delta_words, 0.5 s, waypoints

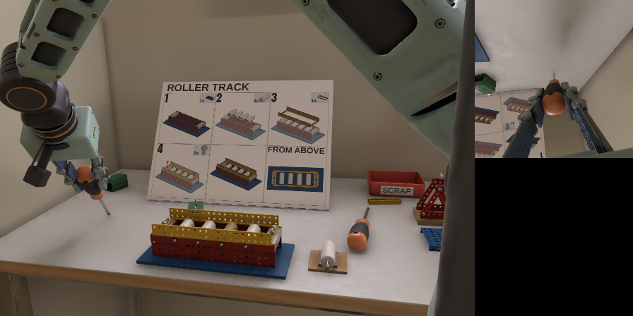R -278 227 724, -7 71 71, -100 1 -10, 31. Base. Camera 347, -1 26 97, 100 3 0

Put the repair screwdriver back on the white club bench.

R right 3 down 67 near 34 tipaway 0 close 9 B500500500
